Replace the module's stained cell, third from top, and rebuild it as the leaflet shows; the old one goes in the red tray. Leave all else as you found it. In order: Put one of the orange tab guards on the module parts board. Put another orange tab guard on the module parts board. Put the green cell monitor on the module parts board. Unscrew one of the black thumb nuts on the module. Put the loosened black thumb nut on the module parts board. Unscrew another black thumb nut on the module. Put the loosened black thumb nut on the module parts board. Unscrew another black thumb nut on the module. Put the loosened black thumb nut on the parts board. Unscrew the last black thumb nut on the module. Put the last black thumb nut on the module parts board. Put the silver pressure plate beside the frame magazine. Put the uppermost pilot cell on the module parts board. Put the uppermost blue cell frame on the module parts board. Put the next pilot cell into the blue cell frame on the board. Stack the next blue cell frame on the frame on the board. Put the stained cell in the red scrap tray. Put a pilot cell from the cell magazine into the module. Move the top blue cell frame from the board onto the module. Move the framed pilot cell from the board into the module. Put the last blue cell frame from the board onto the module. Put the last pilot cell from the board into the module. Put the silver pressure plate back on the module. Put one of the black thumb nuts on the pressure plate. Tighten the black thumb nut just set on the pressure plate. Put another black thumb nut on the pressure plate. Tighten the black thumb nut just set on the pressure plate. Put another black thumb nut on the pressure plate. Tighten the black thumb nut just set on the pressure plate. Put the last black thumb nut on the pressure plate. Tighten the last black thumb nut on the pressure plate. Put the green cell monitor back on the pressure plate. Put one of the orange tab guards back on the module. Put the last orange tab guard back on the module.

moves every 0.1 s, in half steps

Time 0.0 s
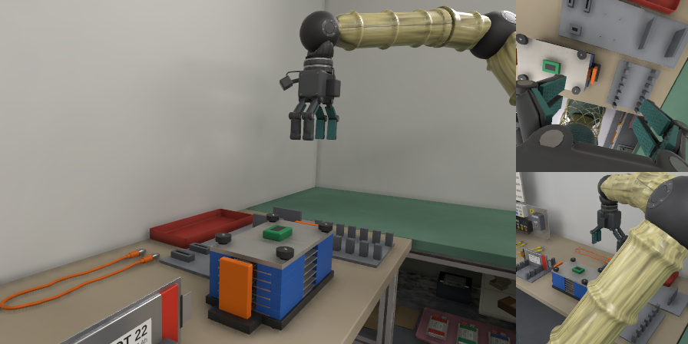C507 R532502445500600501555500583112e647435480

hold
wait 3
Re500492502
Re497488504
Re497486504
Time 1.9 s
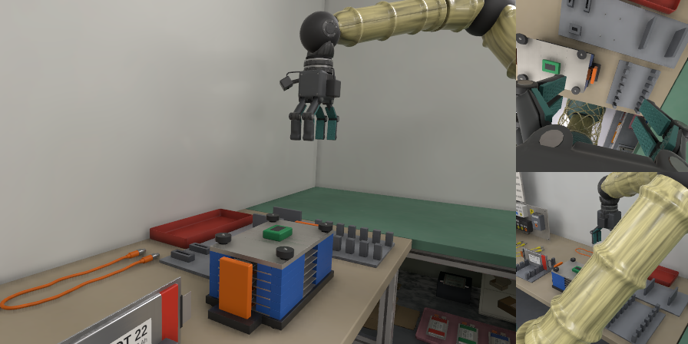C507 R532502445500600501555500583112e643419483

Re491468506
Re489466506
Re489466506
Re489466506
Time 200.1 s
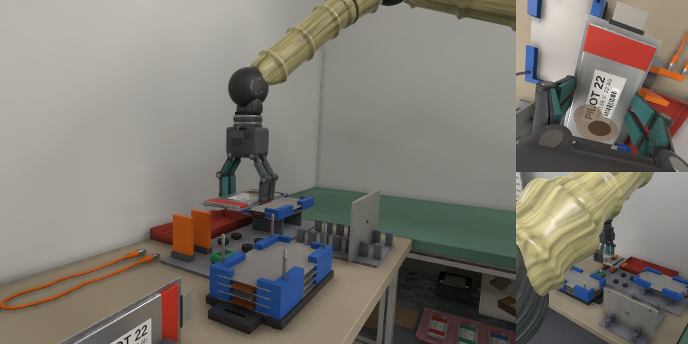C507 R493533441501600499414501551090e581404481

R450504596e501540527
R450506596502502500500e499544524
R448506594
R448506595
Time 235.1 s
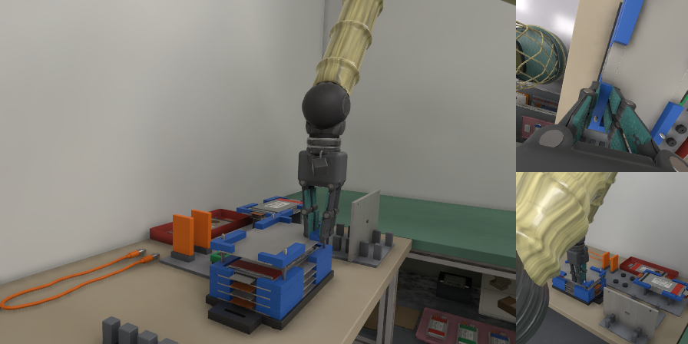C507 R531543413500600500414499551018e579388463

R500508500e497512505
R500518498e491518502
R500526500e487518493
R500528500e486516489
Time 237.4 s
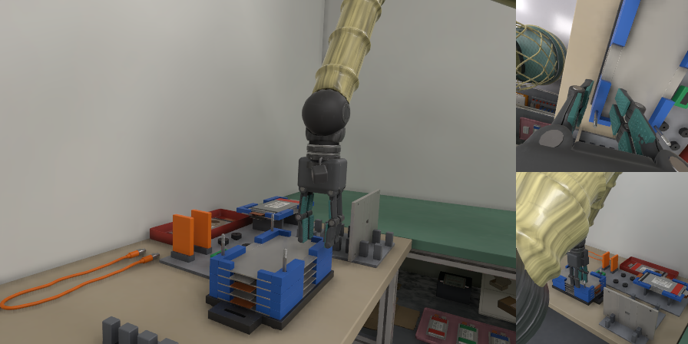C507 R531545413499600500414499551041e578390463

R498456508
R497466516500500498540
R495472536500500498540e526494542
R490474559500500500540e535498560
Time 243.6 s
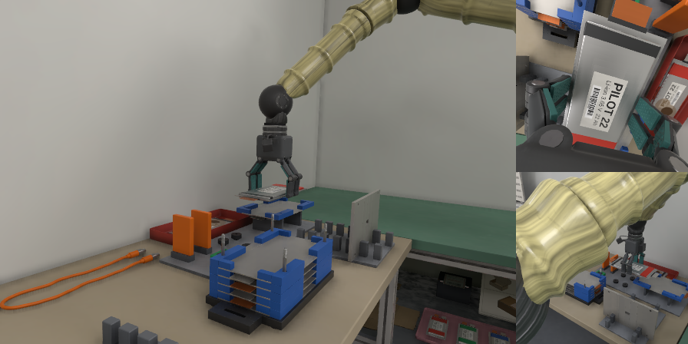C507 R510537471500600501415500553100e596401499

R484488397e463488452
R486492397
R486494397
R484494397
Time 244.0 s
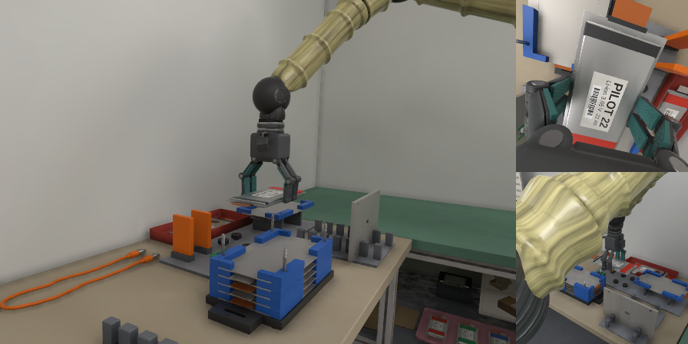C507 R507536451500600501415500553100e587398486

R484496397498498500500e463498443
R484498397e463504443
R486500407500498502500e467502444
R488498418e472500449
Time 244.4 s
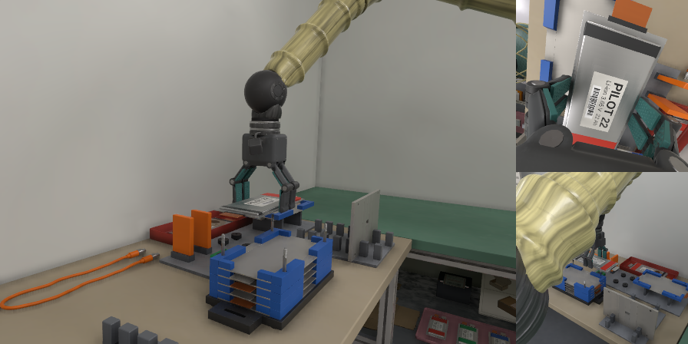C507 R503536426500600501414500552100e579398473

R491500433
R492502447
R495502466
R498500481
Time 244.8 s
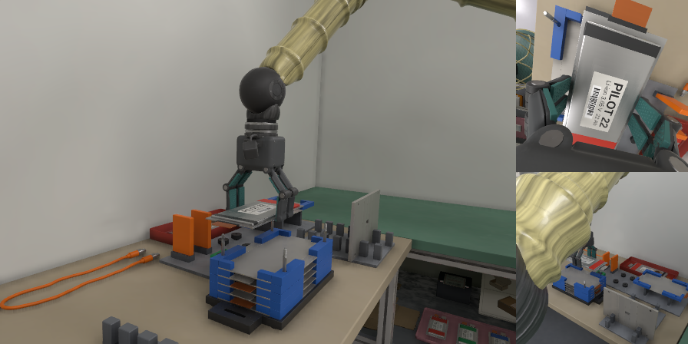C507 R501537414500600501414500551100e575398465

R500498490
hold
hold
hold
hold
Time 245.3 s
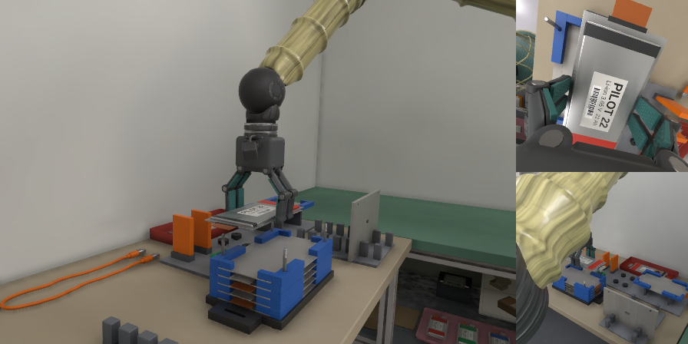C507 R501537413500600500414500551100e574399464

hold
hold
R502496500
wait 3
R509498494
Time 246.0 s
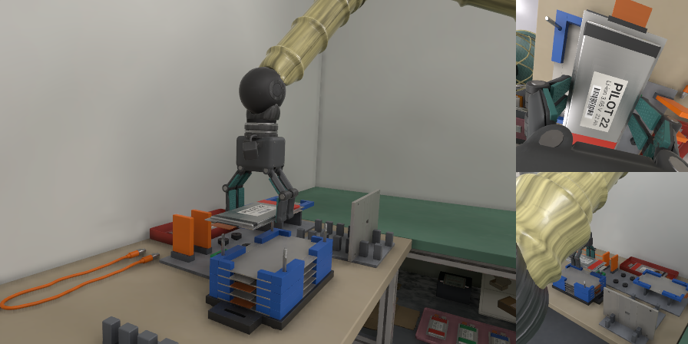C507 R501537413500600500414500551100e574398464

R521500488498500498500
R532502482
R537504479496500497500e503498505
R535506479495498495500
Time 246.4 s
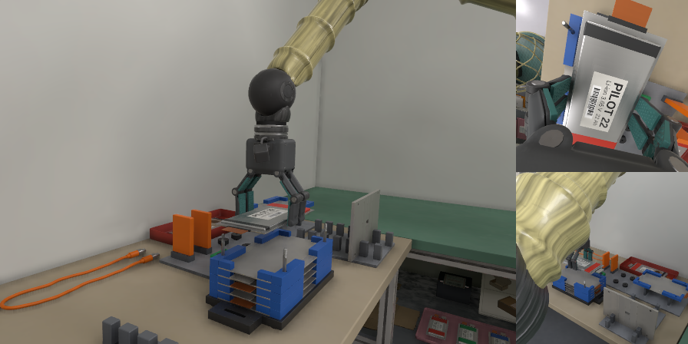C507 R508538410501600499414502551100e575397464

R524510484493500494500
R512514492491500494500
R505520497493500494500
R502528500495500497500
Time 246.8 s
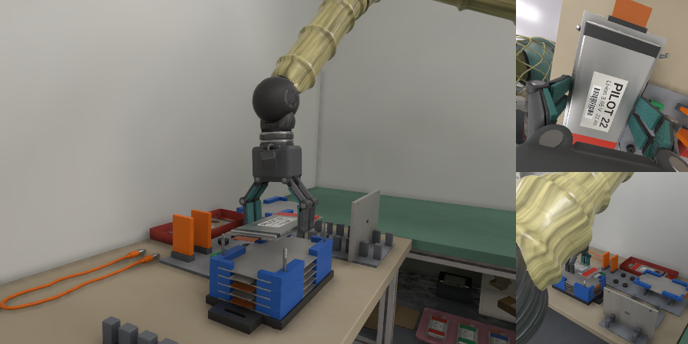C507 R511542408506600494414508551100e574402468

R502538498498500500500
R500536498
R500528500
R500516500
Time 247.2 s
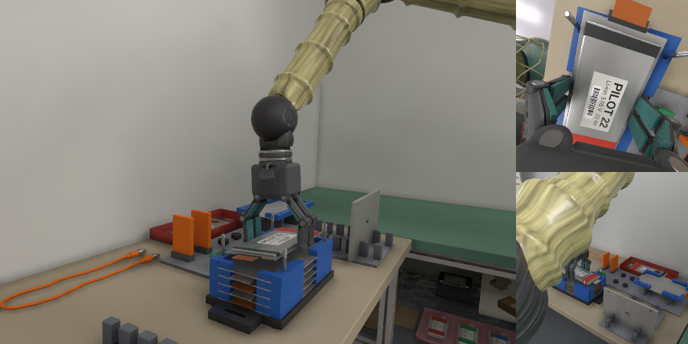C507 R511550408506600493414509551100e572407467

R502508500
R504502503
R505500505e502504509
R503500505504500499500
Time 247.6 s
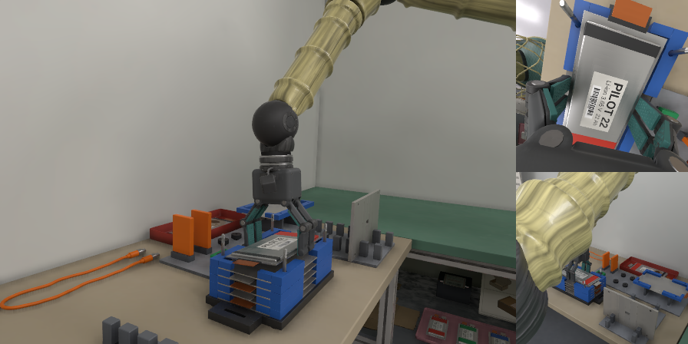C507 R511552408506600493414509551100e572408467

R500504502507500495500
R495504503
R491500502504500501500
R493500503505500507500
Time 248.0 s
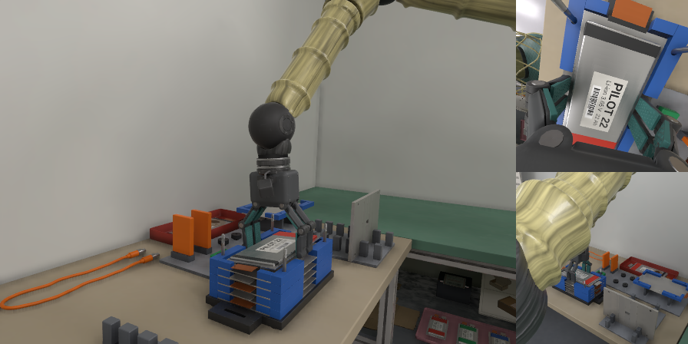C507 R511553409508600496414509551100e570408464

R500504500506500509500
R502504498506498509500
R503502496
R502502498
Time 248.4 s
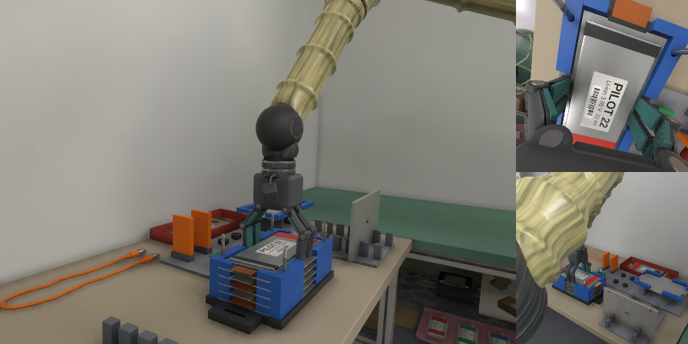C507 R510554408501600500414501551100e569405459

R502500500500500500500
hold
hold
R502502500500500498512
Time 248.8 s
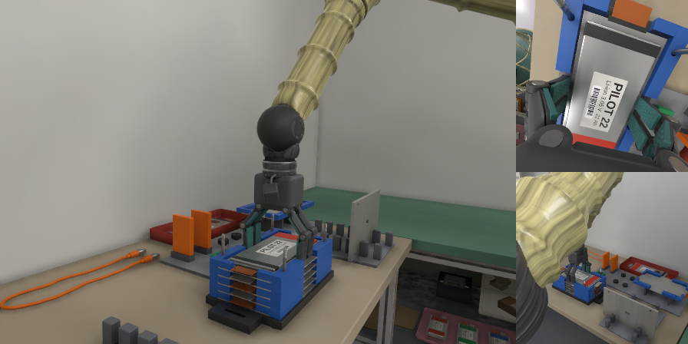C507 R511554409500600500414500551100e569405459

hold
hold
R500500498500500500500
R500494498
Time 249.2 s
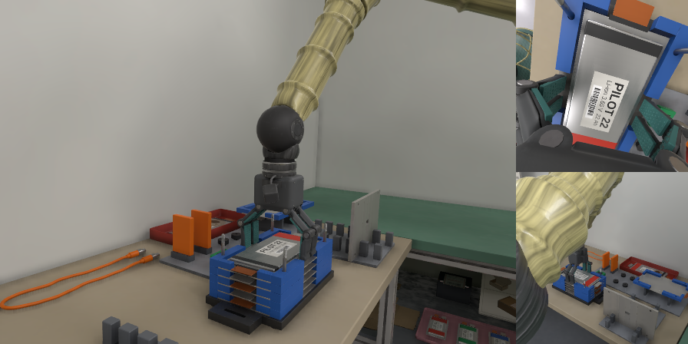C507 R511554409501600500414501551112e569405459

R500482498
R500464500
R500442502e521466517
R501430506e528460524
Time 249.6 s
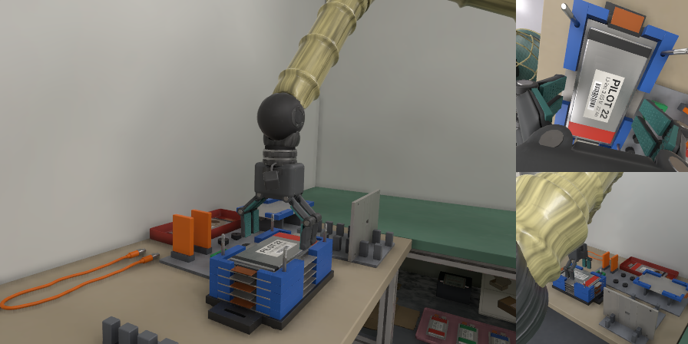C507 R511547409501600500414500551112e572400460

R503432513e530460524
R505442524500500500460e531464527
R508456538500502500460e532472535
R514474560500502498460
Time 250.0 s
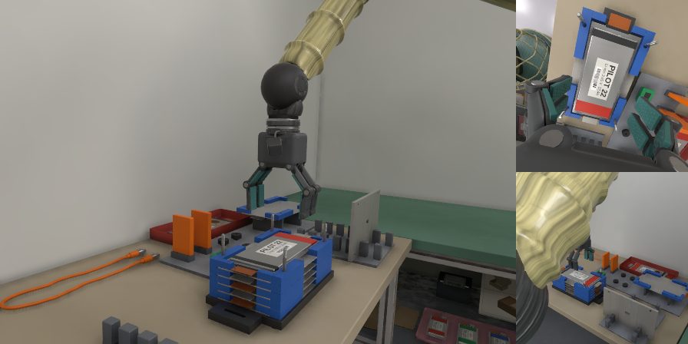C507 R512534414500600500414500551089e579392467

R520488584500500498460
R525498597500500500470
R526500601e546500573
R526500603
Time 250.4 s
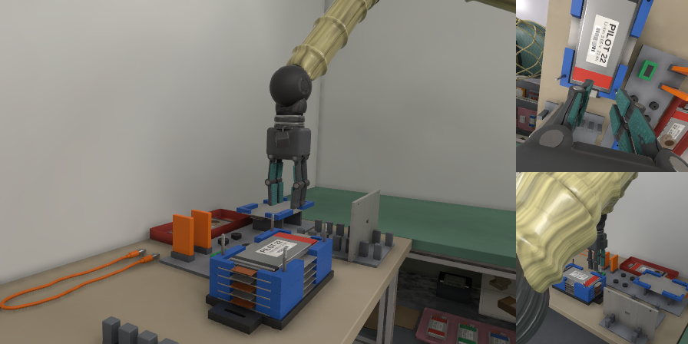C507 R517532434500600500414500551040e588390480

R526506603
R526508603500502500500
R526510601e548514565
R524510601e550518565
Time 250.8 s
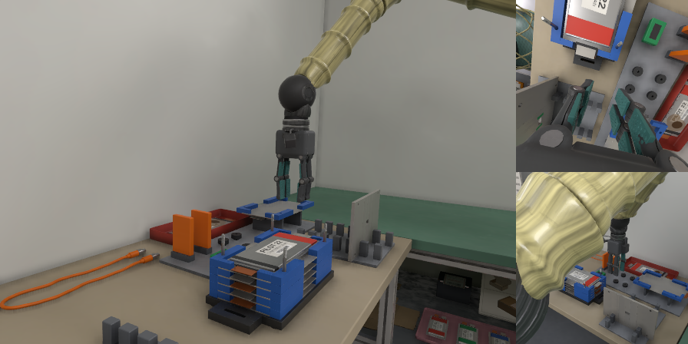C507 R522534457500600500415500552040e599392495

R526512603e547518559
R526512603e548516555
R526512603e548520553
R524514601500502500500e549522551
